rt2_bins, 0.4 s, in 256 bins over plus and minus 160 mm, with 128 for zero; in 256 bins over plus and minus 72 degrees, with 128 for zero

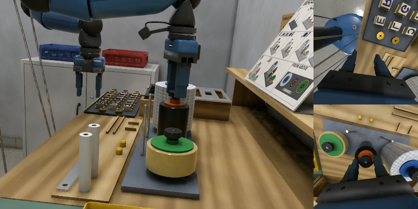R 536 -144 166, 0 0 -100, -37 93 0, 44. L 247 106 83, -1 1 -100, 99 10 -1, 52. Base. Camera 525 -860 303, -5 97 -24, 99 7 8

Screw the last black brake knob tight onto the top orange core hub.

0 128 128 128 128 128 209 135 128 128 128 128 128 128 114 128 128 128
